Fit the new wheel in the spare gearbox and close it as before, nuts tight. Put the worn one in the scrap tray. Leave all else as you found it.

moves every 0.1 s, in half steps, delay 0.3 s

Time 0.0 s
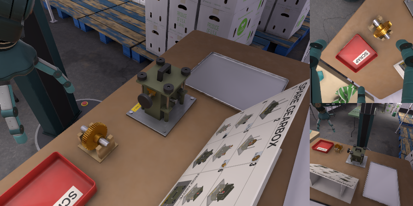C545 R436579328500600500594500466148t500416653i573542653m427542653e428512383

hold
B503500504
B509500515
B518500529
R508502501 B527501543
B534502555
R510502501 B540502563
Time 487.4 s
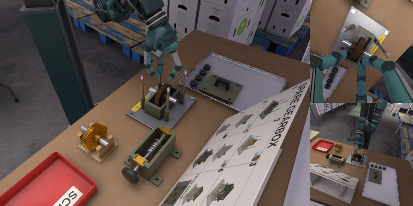C545 R504603389500600500418500557026t500458652i509505653m491505653e458574449

hold
hold
R500512500
R500526500
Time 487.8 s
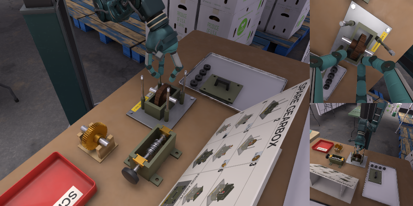C545 R505604390500600500418500557026t500458652i509505653m491505653e457574450

R500532500
R500530498
R498530500
R498530500
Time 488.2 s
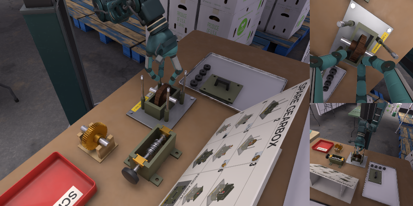C545 R505608390500600500418500557026t500458652i509505653m491505653e457575451

R498528500
R500524500
R502518500
R502516500
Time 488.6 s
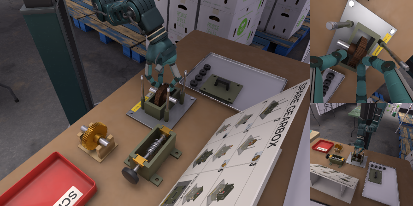C545 R505615389500600500418500557026t500458652i509505653m491505653e455575453

R504510498
R508504495
hold
hold
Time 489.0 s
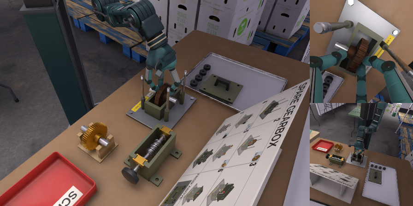C545 R505618389500600500418500557026t500458652i509505653m491505653e455575453

Rt500510500i498499499m502499499
Rt500510504
Rt500510503i497498498m503498498
Rt500513501
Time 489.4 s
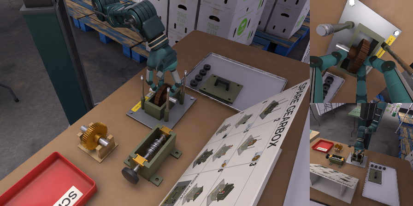C545 R506618389500600500418500557025t500460652i510506653m490506653e455575453

Rt500517498m503498499
Rt500518498i497498498
Rt500519496i496498498m504498499
R500502500
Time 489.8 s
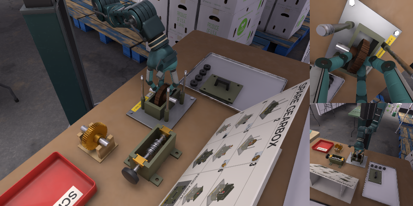C545 R506618389500600500418500557018t500470656i509505653m491505653e455575453

hold
hold
R500500500
R500498500
R500496500
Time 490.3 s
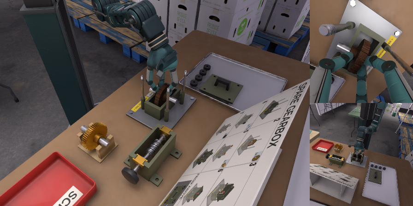C545 R506618389501600499418501557018t500471658i510506653m490506654e455575453

R500494500
hold
hold
Rt500487498i498499499m502499497
Rt500491497i497498499m503498497
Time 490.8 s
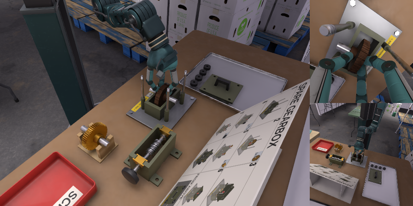C545 R506618389500600500418500557018t500471658i510506653m490506654e455575453

Rt500491496i496498499m503498496
Rt500487499i496498499
R502500500t500492501
Rt500495502m501500501
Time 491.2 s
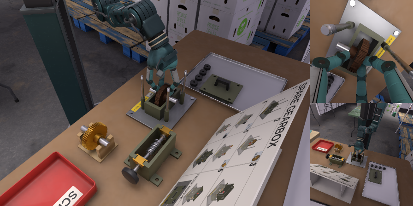C545 R506617389500600500418500557022t500462655i509505653m492505651e456575453

hold
hold
hold
hold
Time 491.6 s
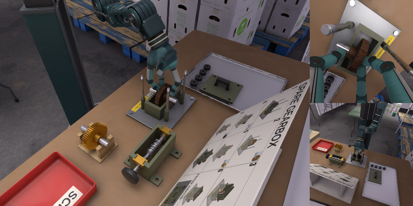C545 R506617389500600500418500557026t500454656i508504653m492505652e456575453

Rt500521499i502501500m499501501
Rt500520499i503502499
Rt500520498i504502499m498501501
Rt500518496m498501501
Rt500514497
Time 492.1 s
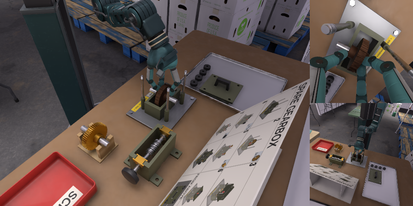C545 R506617389500600500418500557017t500470656i509505652m491505653e456575452

Rt500519495i499499501m501500500
Rt500520494i495497501m503498499
Rt500522492i492496500m505497498
Rt500526488m507496496
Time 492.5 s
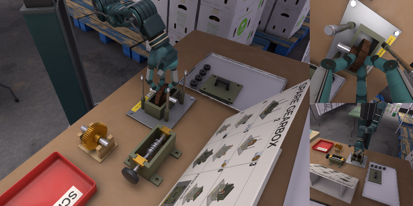C545 R506617389500600500418500557015t500479655i512507652m489506654e456575452

Rt500529485i490494497m509495495
Rt500529484i488493494m511494493
hold
Rt500518493i499499497m503498498
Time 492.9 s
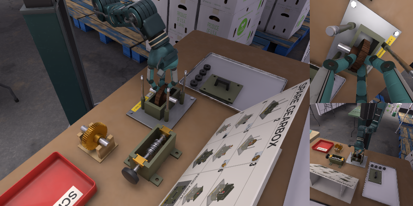C545 R506617388500600499418501557014t500480656i511506655m489506654e456575452

Rt500526488i500500498m504498498
Ri501500498m506497497
Ri498499496m508495496
Rt500525488i494497495m510494494
Ri491495495m512493494
Ri488493496
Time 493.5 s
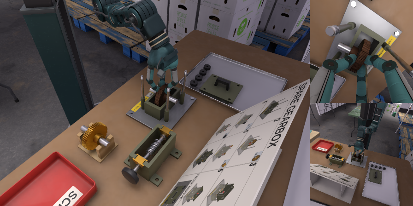C545 R506617389500600499418501557015t500480656i513507654m489506653e456575452

hold
hold
hold
R498500500i496498499
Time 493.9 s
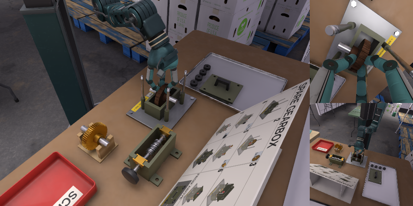C545 R506617389500600499418501557014t500480656i511507653m489506654e456575452

R500498500i494497497
R500494500i492495496
R500490498i489494494
R500484498i487492492
R502478498i485491490
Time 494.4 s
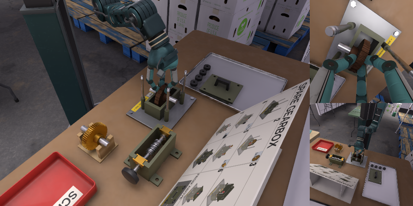C545 R506617389500600500418500557014t500480656i512507654m489506654e456575452

R500474500
R500474500
R500468500
R500466500
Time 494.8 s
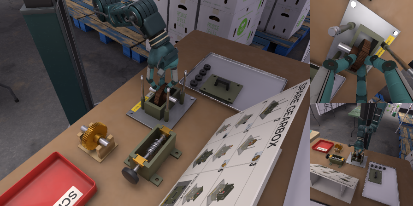C545 R506615388500600500418500557014t500480656i511506653m489506654e456575451

R500466500
R498466500
R498464500
R498468502
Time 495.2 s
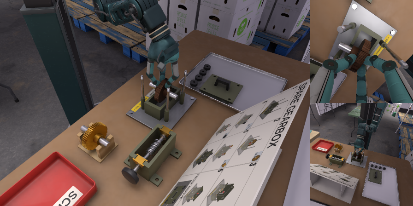C545 R506609388500600500418500557013t500480656i511506653m489506654e457574450

R500478502
hold
hold
hold
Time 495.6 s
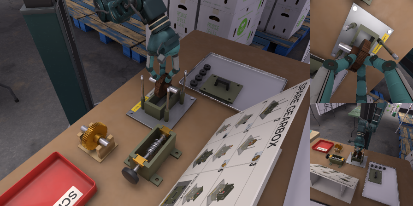C545 R506604388500600500418500557013t500480656i511506653m489506654e458574448

R498472500
R498452500
R500442500
R500444502
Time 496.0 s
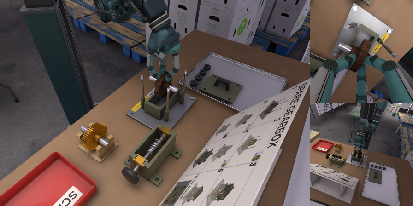C545 R506603388500600500418500557013t500480656i511506653m489506654e459574448

R498446500
R494450494
R487458483
R478468472500502500500
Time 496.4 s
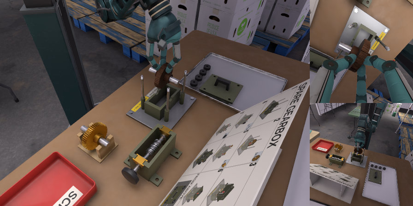C545 R506592388500600500418500557013t500480656i510506653m489506654e462572443

R469480462500504500500
R463488457500506498500
R458492451500506498500
R458492449500504500500
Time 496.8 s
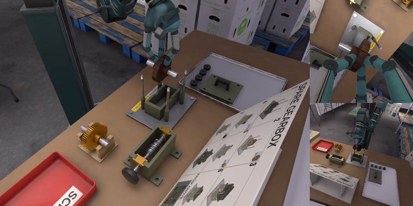C545 R503585384500600500419500558013t500480656i510506653m489506654e463570437

R456490447498504500500
R454492449498506500500
R454494447498510500500
R456494447500512500500
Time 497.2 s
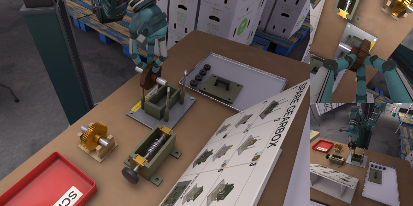C545 R494585372500600500421500561013t500480656i510506653m489506654e460568431

R452496446500514500500
R448498448498516500500
R446496448498516500500
R446494448498514500500
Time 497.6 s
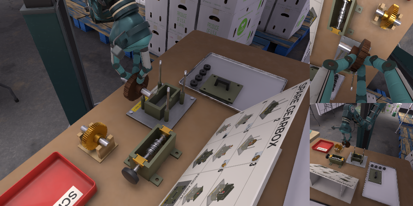C545 R484585360500600501426500567013t500480656i510506653m489506654e456565424

R446496448498514500500
R446496448498514500500
R448498446498514500500
R450500446498516500500
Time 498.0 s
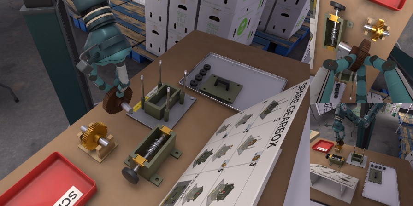C545 R472586348500600500434500575013t500480656i510506653m489506654e452561417

R452500448498516500500
R452496448498514500500
R452494450498514498500
R454496453498514498500
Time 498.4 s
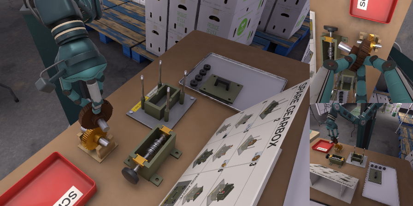C545 R460588336500600501444499583013t500480656i510506653m489506654e448555410

R461498459498510500500
R465498463498508500500
R469500466498508500500
R473500468498506500500
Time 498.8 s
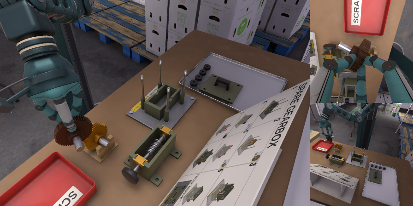C545 R450589325501600501452500588013t500480656i510506653m490506654e443548403

R475500468498506500500
R471500466498506500500
R471500466498506500500
R475498468498506500500
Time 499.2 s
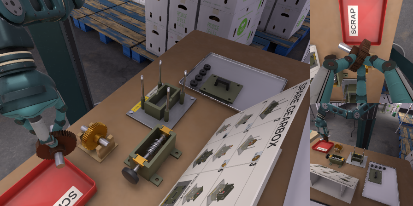C545 R444591317500600501457500590013t500480656i510506652m490506654e440541397

R484496481498504500500
hold
hold
hold
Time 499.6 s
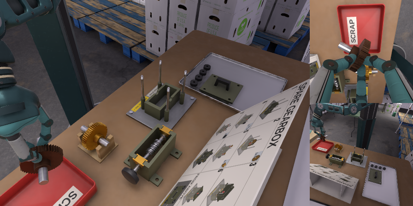C545 R438592309500600501461499592013t500480656i510506652m490506654e438531391

hold
hold
R500490500
R500488502
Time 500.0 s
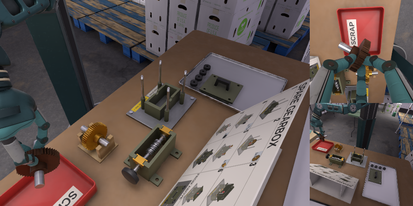C545 R438593309500600500462500592013t500480656i510506652m490506654e438531391

hold
hold
hold
R498494502
